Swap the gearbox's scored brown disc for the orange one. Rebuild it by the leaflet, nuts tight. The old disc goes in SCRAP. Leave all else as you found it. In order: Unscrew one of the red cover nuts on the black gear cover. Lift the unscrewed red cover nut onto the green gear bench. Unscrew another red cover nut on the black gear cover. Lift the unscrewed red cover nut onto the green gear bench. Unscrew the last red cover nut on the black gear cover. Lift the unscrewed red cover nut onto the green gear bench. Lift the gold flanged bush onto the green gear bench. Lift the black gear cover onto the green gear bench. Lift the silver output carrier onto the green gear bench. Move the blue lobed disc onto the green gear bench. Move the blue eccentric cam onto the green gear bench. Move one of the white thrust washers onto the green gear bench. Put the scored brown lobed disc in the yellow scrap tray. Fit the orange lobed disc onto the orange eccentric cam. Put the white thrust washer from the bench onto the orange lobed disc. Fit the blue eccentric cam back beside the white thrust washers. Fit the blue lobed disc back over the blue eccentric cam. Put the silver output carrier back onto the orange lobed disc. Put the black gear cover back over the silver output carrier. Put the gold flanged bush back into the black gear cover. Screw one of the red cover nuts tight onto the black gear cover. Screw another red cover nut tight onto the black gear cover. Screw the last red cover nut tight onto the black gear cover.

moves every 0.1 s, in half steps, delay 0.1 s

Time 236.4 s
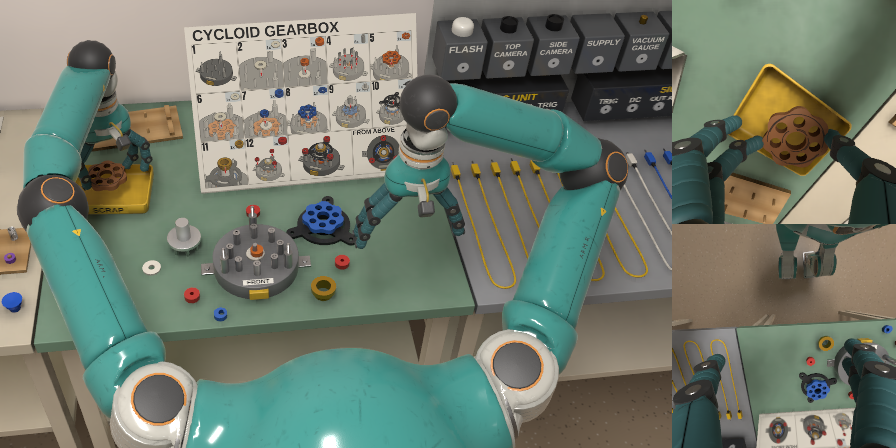C546 R536719457500600500401500487126t500425646i512574647m488574647e601697467 L411758524500600499418499443077t500552646i512446647m488471646e411706450

hold
hold
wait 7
L489512498
L481526496502500499500
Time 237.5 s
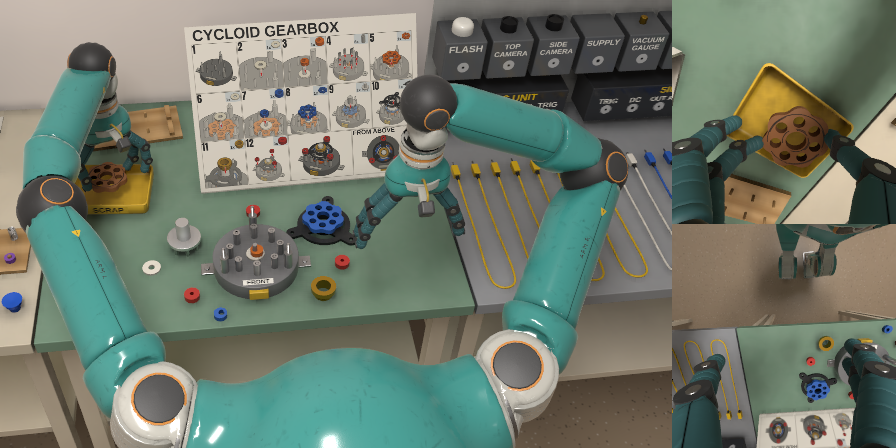C546 R536719457500600500401500487126t500425646i512574647m488574647e601697467 L411758524500600499418500443077t500552646i512446647m488471646e411706449

L483532496
L492530497
L497522499
L500514500
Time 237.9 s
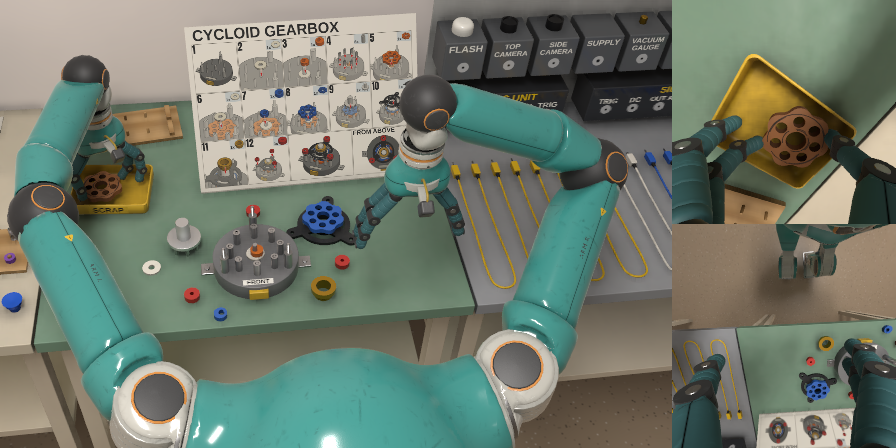C546 R536719457500600500401500487126t500425646i512574647m488574647e601697467 L408764523500600500418500443077t500552646i512446647m488471646e407709448

L500506500
L500502500
hold
hold
Lt500498500m500501501
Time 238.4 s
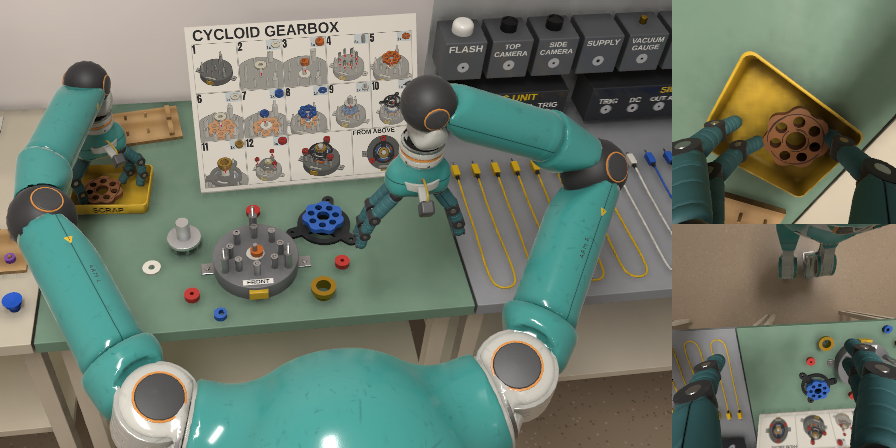C546 R536719457500600500401500487126t500425646i512574647m488574647e601697467 L408766523500600500418500443077t500552646i512446647m488471646e407710448

L500498500t500499500m500501500
Lt500501500i500499500m500499500
L500496500t500502500i500497500m500499499
L500496500t500504500i500496500m500498499
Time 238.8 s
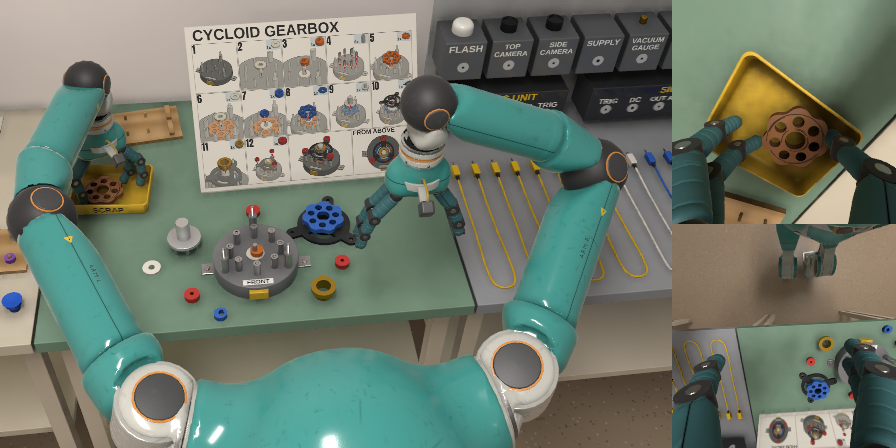C546 R536719457500600500401500487126t500425646i512574647m488574647e601697467 L408766523500600500418500443078t500553646i512446647m488469647e407710448

L500490500t500505500i500495500m500496500
L500470496t500503500i500495500m500485500
L501452485t500499500i500498500m500480501
L501460457500504500500i500502500m500482500
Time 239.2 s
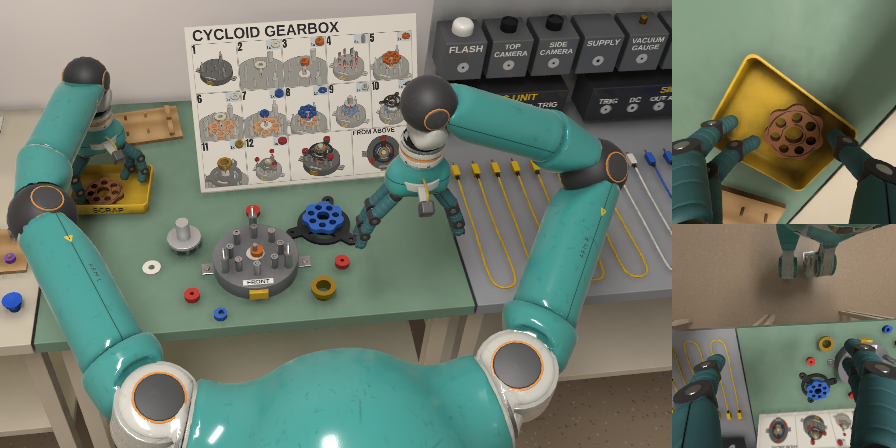C546 R536719457500600500401500487126t500425646i512574647m488574647e601697467 L408763523500600500418500443087t500557646i512441647m488464646e407708448

L502480426500506500500i500505500e437466430
L504494409500510500500i500505500
L504500400499514498500
L506500397499516498500
